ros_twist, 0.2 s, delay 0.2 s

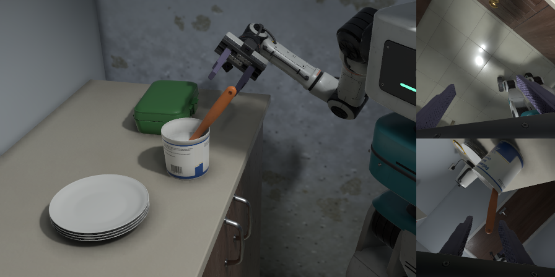R 269 -446 180, 75 66 -8, -58 58 -57, 55. L 419 335 301, 0 0 -100, 0 -100 0, 128. Camera 850 528 669, -42 -76 -49, -87 49 -3

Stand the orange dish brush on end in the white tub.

right_twist: {linear: {x: 0.002, y: -0.002, z: 0.005}, angular: {x: 0.00, y: 0.00, z: 0.00}}
right_gripper: {position: 0.055}
left_twist: {linear: {x: 0.000, y: 0.000, z: 0.000}, angular: {x: 0.00, y: 0.00, z: 0.00}}
left_gripper: {position: 0.128}
